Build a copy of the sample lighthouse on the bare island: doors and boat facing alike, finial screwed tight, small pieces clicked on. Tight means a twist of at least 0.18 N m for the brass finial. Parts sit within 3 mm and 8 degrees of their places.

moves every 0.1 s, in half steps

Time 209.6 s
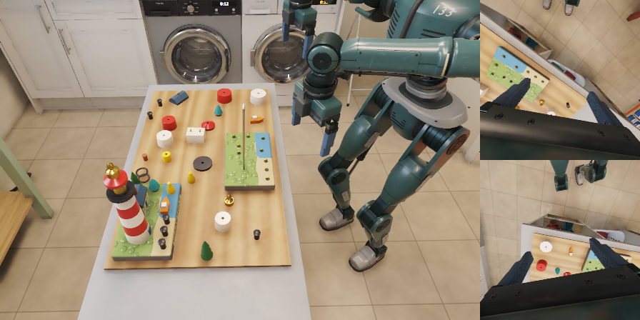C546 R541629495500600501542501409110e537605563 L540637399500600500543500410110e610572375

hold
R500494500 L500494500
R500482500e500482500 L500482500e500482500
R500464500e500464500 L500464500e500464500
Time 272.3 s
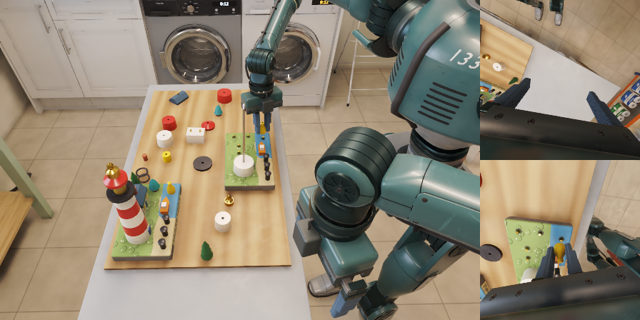C546 R515671445505599487593501536021e544583511 L527617307500600500527500404110e589554266

hold
hold
hold
R500512500
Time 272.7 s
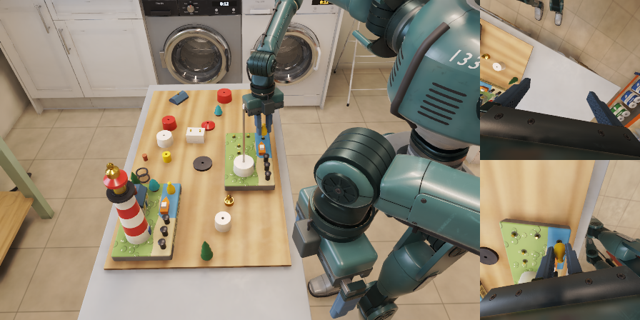C546 R516672445505599487593500537021e544583511 L527617307500600500527500404110e589554266

R500526500
R500530500
R498524499
R500514500
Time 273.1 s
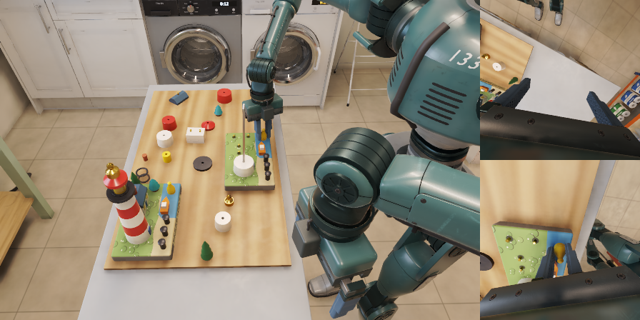C546 R516677445505599487593500537021e542584509 L527617307500600500527500404110e589554266

hold
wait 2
R500502500
R500498500
hold
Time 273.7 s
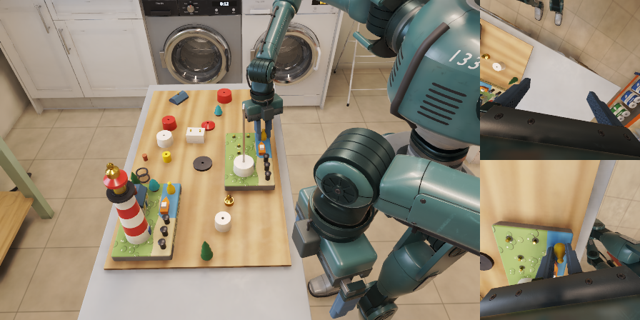C546 R516677445505599487593500537021e542584509 L527617307500600500527500404110e589554266

hold
hold
R500498500500500500514
R500498500500500500509
hold
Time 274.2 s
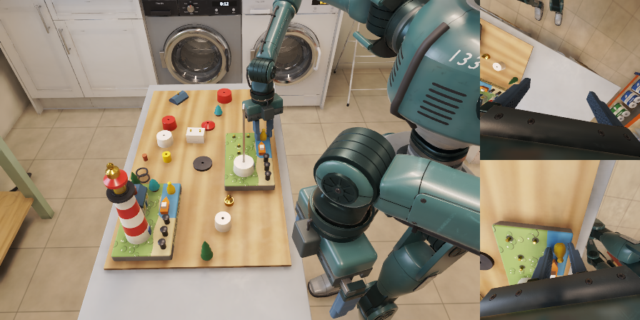C546 R516677445505599487593500537030e542584510 L527617307500600500527500404110e589554266

hold
R500488500
R499464502
R483452520
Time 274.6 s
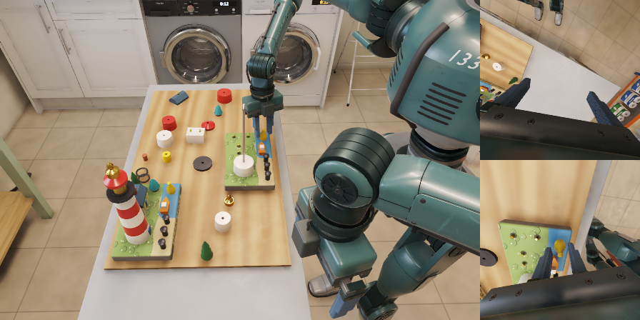C546 R516672445505599487593500537030e544584510 L527617307500600500527500404110e589554266

R457454550
R431470578500502500512
R414486593
R407496600498502499512
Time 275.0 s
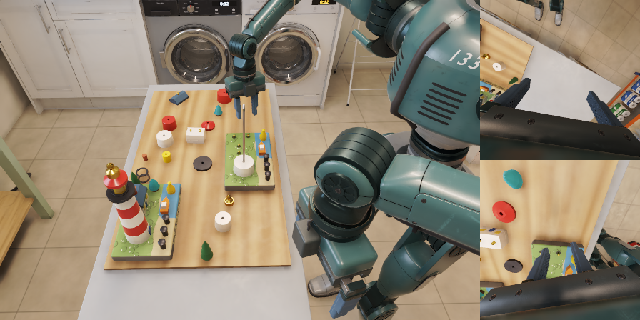C546 R501667462504599487593501536044e550582514 L527617307500600500527500404110e589554266

R407500600
R408502598500502500500
R411504594502504501500
R429514574
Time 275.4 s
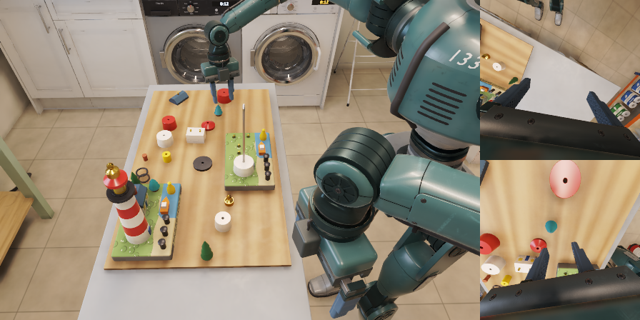C546 R482667482505599486594500533044e546583512 L527617307500600500527500404110e589554266

R459528544
R481528518
R494516505
hold
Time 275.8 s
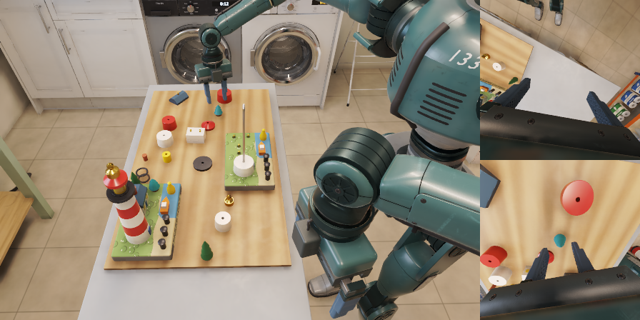C546 R478672486504599487594500534044e541584509 L527617307500600500527500404110e589554266

hold
hold
R501516498
R502532497e484502491
R504546495
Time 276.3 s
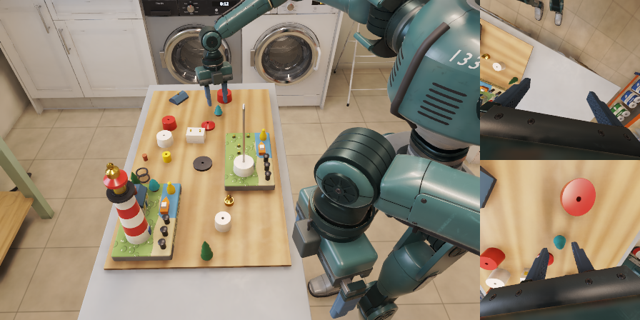C546 R479675486504599487594500534044e540585508 L527617307500600500527500404110e589554266

R502546494
R504544495
R502532497
R501516498
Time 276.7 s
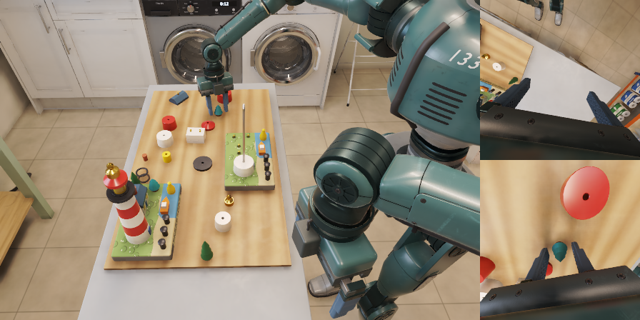C546 R479684485504599487594500534044e537587506 L527617307500600500527500404110e589554266

R500504500
hold
R500500500500500500460
R500500500500500500460
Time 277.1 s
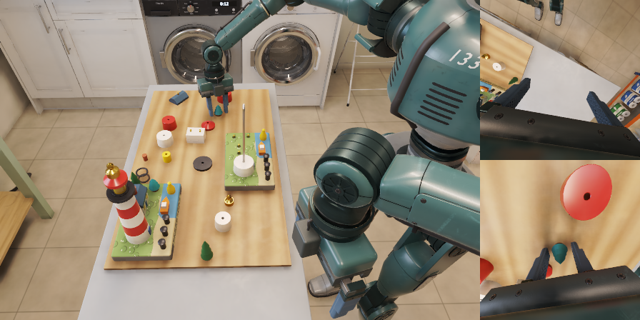C546 R479684485504599487594500534038e537587506 L527617307500600500527500404110e589554266

R500500500500500500462
hold
hold
hold
R500492500
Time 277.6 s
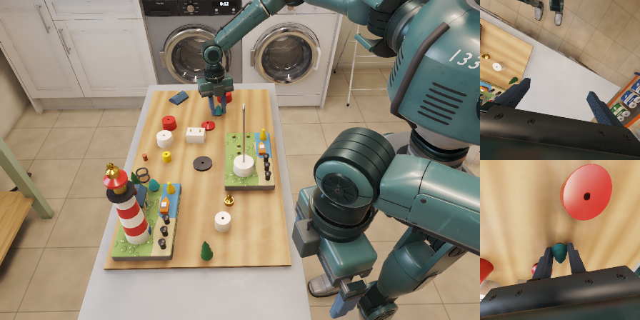C546 R479684485504599487594500534028e537587506 L527617307500600500527500404110e589554266

R500478500
R500460500
R500446500
R500452500
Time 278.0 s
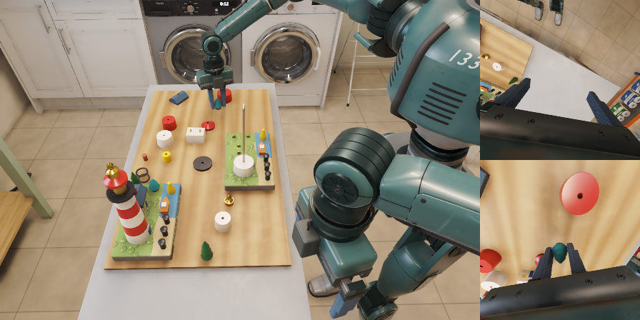C546 R479675485504599487594501533028e540585508 L527617307500600500527500404110e589554266

R500474500
hold
hold
hold
hold
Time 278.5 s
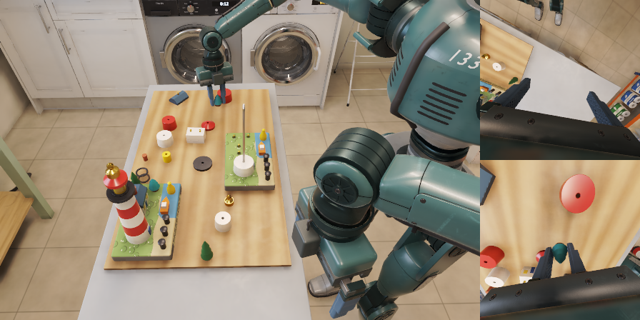C546 R479674485504599487594500534028e541584509 L527617307500600500527500404110e589554266

R512498484500506500500
R526494462500512500500
R544488435500520500500
R558484416500528500500
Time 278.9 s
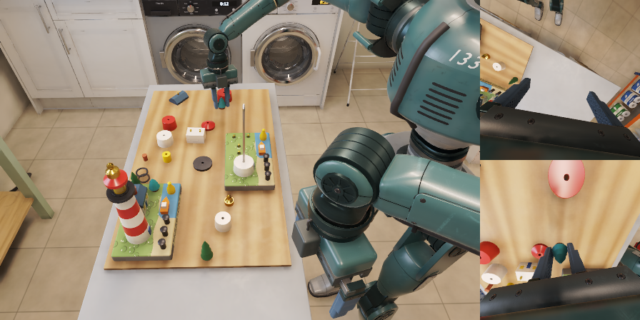C546 R484672478503599487597500526028e544584510 L527617307500600500527500404110e589554266

R565484404500532500500
R569484399500532500500
R568486401500532497500e497494500
R562492412500530497500e486494495
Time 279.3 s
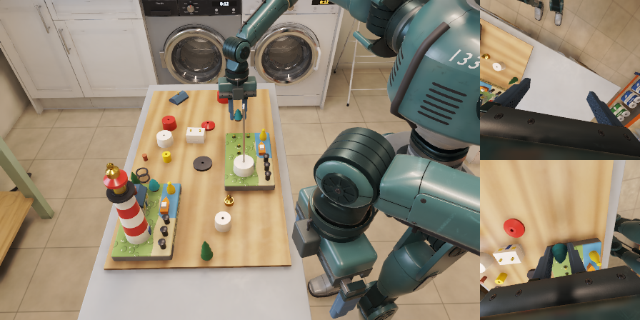C546 R498669457500599486600501503028e546583512 L527617307500600500527500404110e589554266

R544508435498522499500e483500490
R525522464500512500500e483506490
R511518486500506500500e488500493
Re495500496
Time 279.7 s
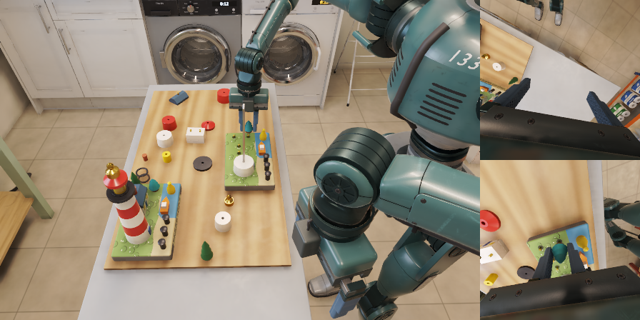C546 R504672447499599486600500493028e543583510 L527617307500600500527500404110e589554266

R500500500
hold
R499502502
R499510502
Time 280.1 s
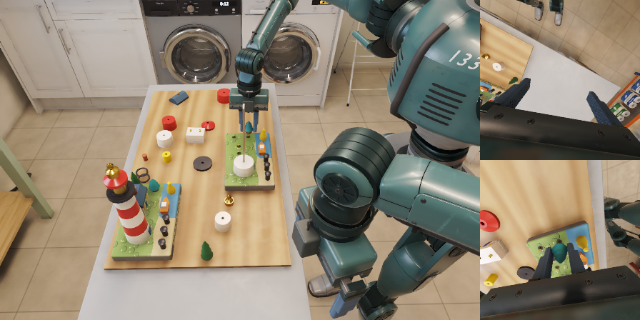C546 R504672447499599486600500492028e543583510 L527617307500600500527500404110e589554266

R499520502
R500522500
R498520499
R500518500
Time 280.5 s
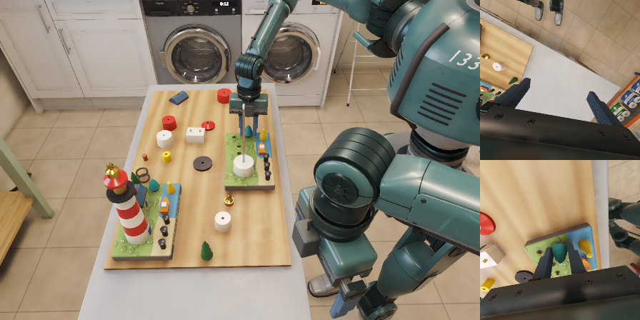C546 R504676447499599486600500492028e541584509 L527617307500600500527500404110e589554266

R500516500
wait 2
R500508503
hold
R500506503
R500504503
R499500502
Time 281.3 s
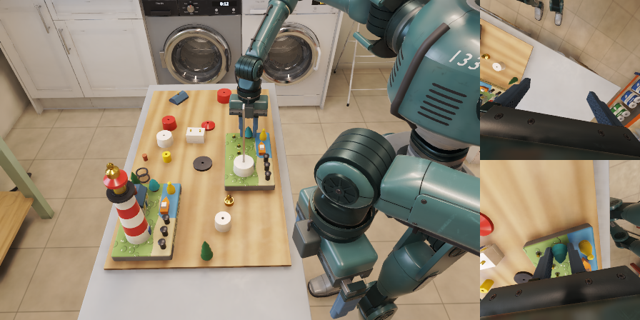C546 R504677447499599486600500492028e541584509 L527617307500600500527500404110e589554266

R499498502
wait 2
R499498502500500500515
R499498502500500500510
hold
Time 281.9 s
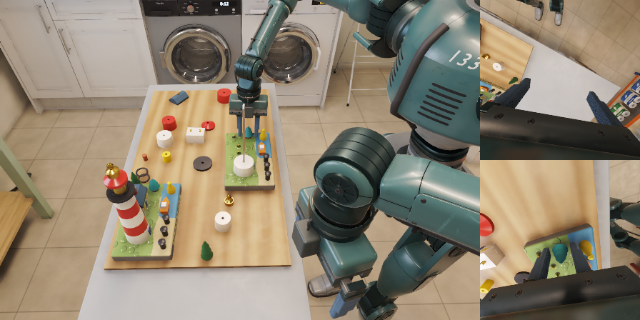C546 R504677448499599486600500492042e541584509 L527617307500600500527500404110e589554266

R500500500
R502490501
R502470501
R492446504503508500500
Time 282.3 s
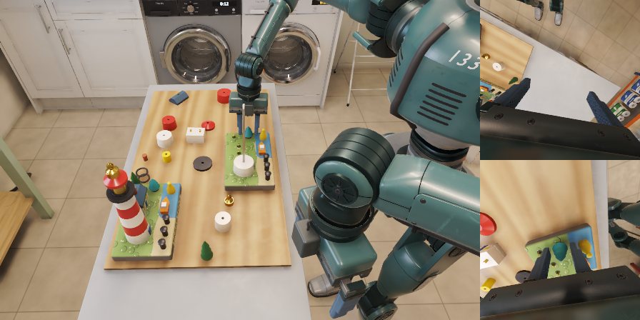C546 R504674448499599486600500492038e542584510 L527617307500600500527500404110e589554266

R475432506506524499500
R458438509511542498512
R444456510514554495500
R434476510515562494508
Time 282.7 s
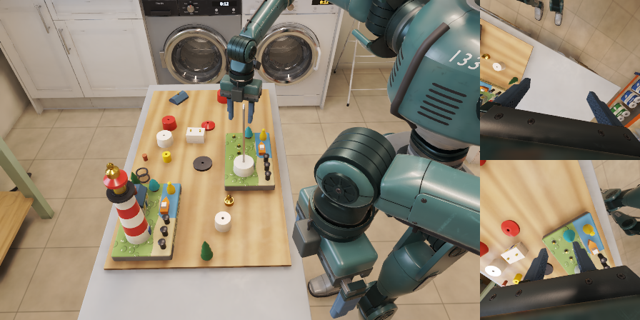C546 R497662450497600493594500467050e541581509 L527617307500600500527500404110e589554266

R433486509516566492500e447488457
R436492509516566489500e445486453
R436496509513564490500e448492453
R436500509511564488500e450498450
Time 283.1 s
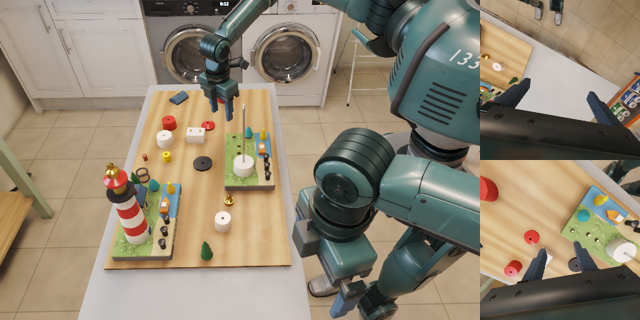C546 R483660452504600503568499427052e530579500 L527617307500600500527500404110e589554266

R437502507512566487500
R438506506509566484500
R436512504506564485500
R441522505505562486500
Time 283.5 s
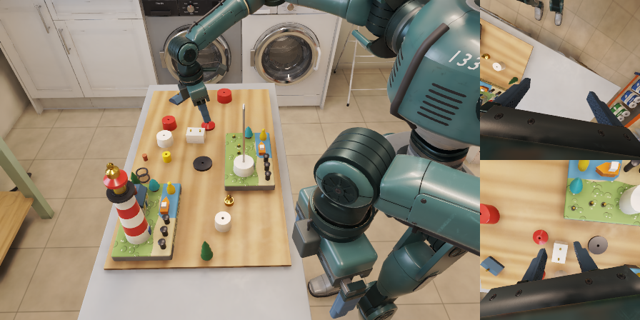C546 R470661453518598504527499404052e520581487 L527617307500600500527500404110e589554266

R446536502502556487500
R462544501500542490500
R479544501501524496500
R493532502501510498500
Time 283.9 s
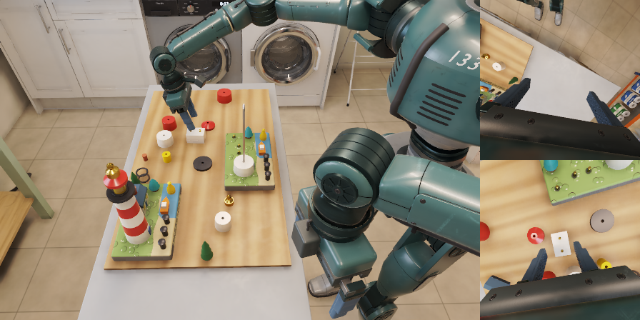C546 R461670454526597499496500400052e514589476 L527617307500600500527500404110e589555266

R499516502
hold
R500500500500500503500
hold
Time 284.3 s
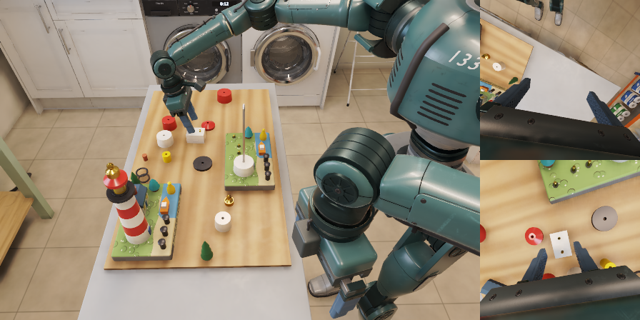C546 R461672454526597499495500400052e513590475 L527617307500600500527500404110e589555266

hold
hold
R503514500
R503528500
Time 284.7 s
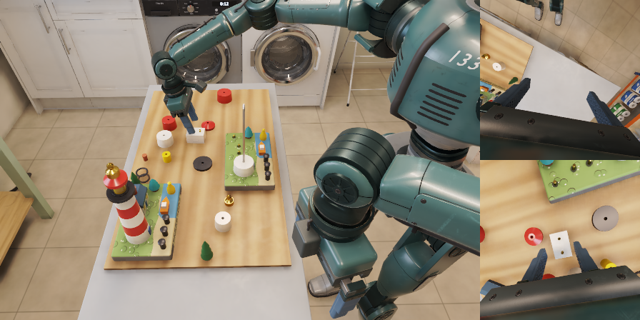C546 R462673454525597499495500400052e514591475 L527617307500600500527500404110e589555266

R506540499e497516488
R507542498e497516488
R507538498
R506528499
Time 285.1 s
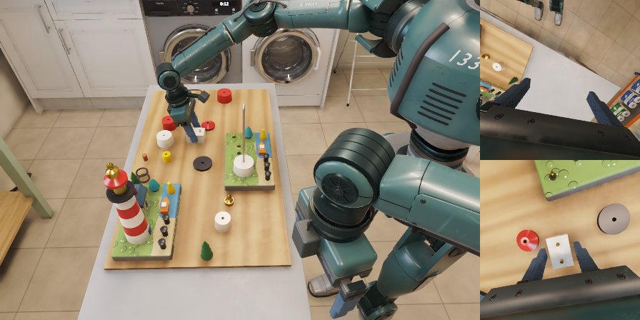C546 R463681453526597499495500400052e513594473 L527617307500600500527500404110e589554266

R502516501
hold
hold
R501498498500500500460
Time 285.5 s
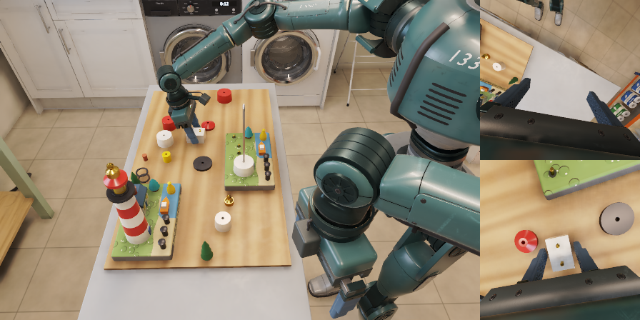C546 R463683454525597499495500400052e513596472 L527617307500600500527500404110e589554266

R500500500500500500460
R500500500500500500460
R500500500500500500460
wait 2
R500498500
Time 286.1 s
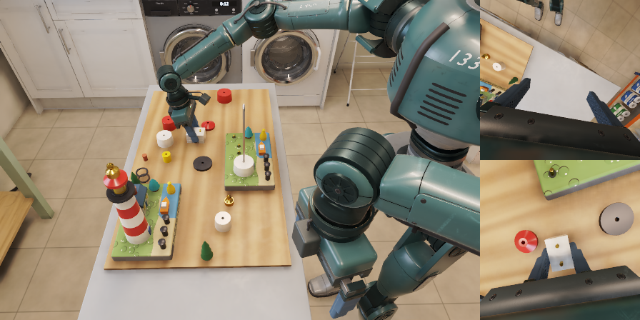C546 R463683454525597499495500400037e513595473 L527617307500600500527500404110e589554266

R500484500
R500468500
R500450500
R500446500
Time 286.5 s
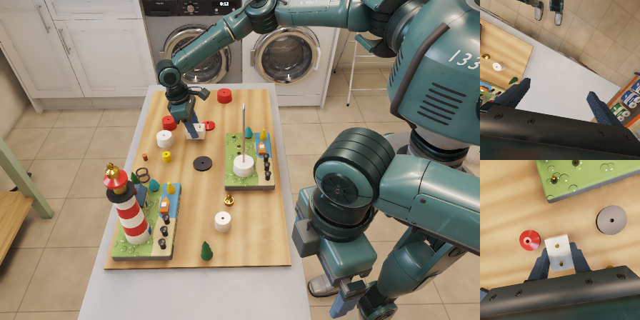C546 R463677453525597499495500400037e514592475 L527617307500600500527500404110e589554266

R500462500
R500484500
hold
hold
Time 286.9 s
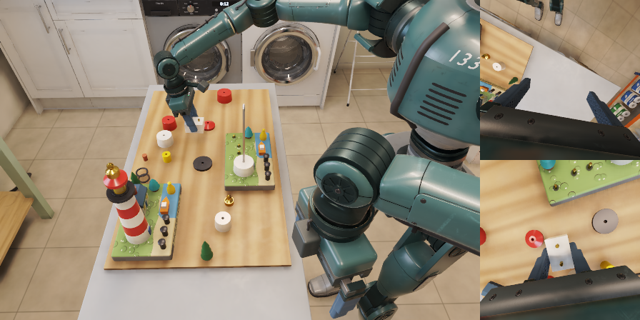C546 R463672454525597499495500400037e514590477 L527617307500600500527500404110e589554266

R509498494500510500500
R520498490500522500500
R532494481500538500500e515486534
R542492474498550499500e520478540
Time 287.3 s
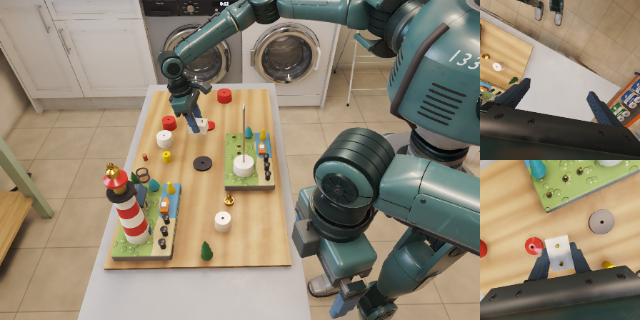C546 R467672451525597495480500402037e516588481 L527617307500600500527500404110e589555266

R550490470500560500500
R553490470500566500500
R553490467500566500500
R551488469498566499500
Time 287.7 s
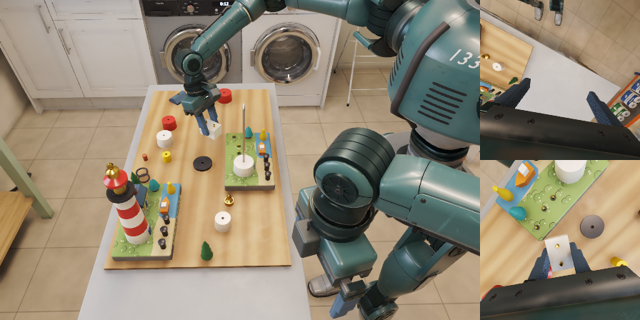C546 R477670445520597484439500420037e522584491 L527617307500600500527500404110e589554266

R551490469498566499500
R551490469501568498500
R551490469501568498500
R550490470500566500500e528488529
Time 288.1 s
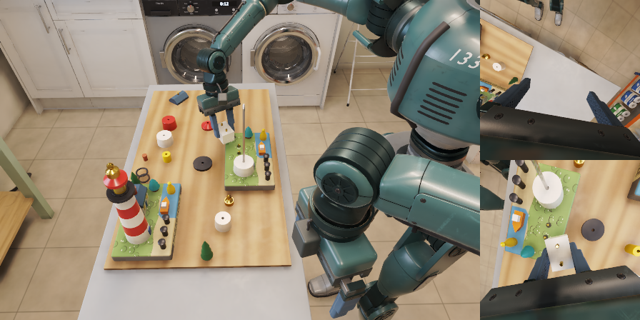C546 R488667438511597477410500457037e529583499 L527617307500600500527500404110e589554266

R548496473500562500500e523492523
R541502476500554500500e516498515
R528514483498540499500e508500509
R516520492498524499500e503502502
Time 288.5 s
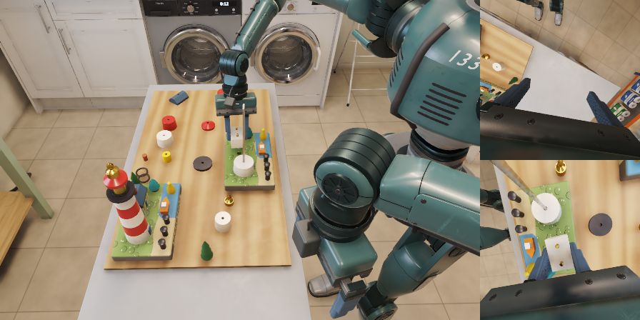C546 R496668433501597474400500494037e533582503 L527617307500600500527500404110e589555266

R508516496
hold
hold
hold
R497512500
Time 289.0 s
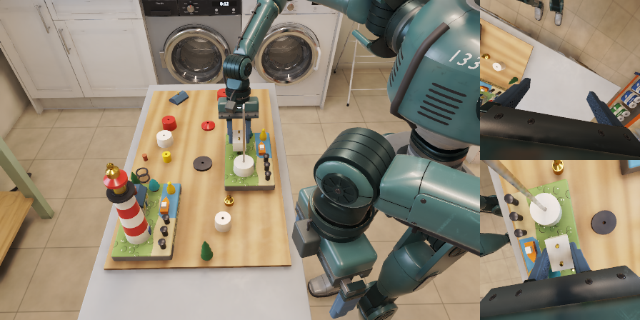C546 R497670432501596474400500498037e533582503 L527617307500600500527500404110e589554266

R497524500500502500500
R498528499
R500522500
R500512500
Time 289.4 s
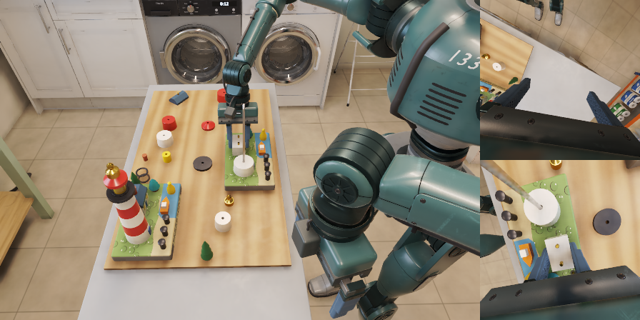C546 R497675432500596474400500499037e531584501 L527617307500600500527500404110e589554266

hold
hold
hold
R500504500500500500515
R500504500500500500509
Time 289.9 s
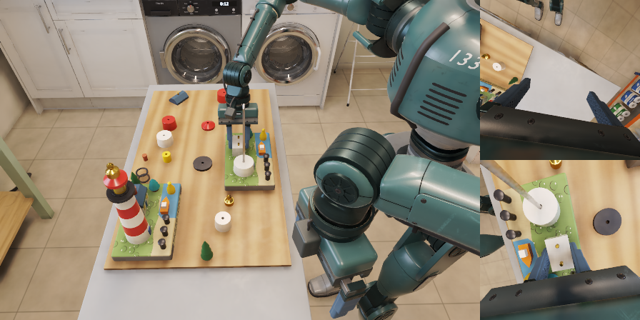C546 R497675432500596473400500499040e531584501 L527617307500600500527500404110e589554266

hold
hold
R502488501
R502466504
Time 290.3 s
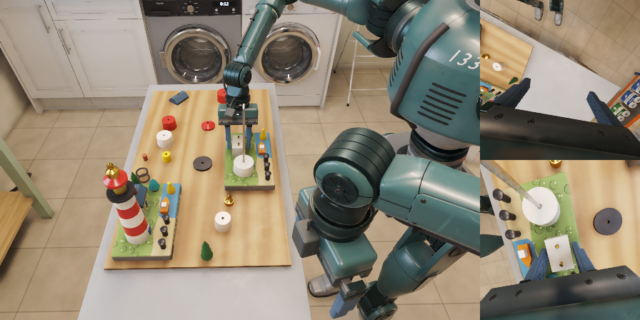C546 R497675432500596473400500499046e532584501 L527617307500600500527500404110e589554266

R495444514503498500500
R488426526507494500500
R474440548514484501510
R453474572522474501500
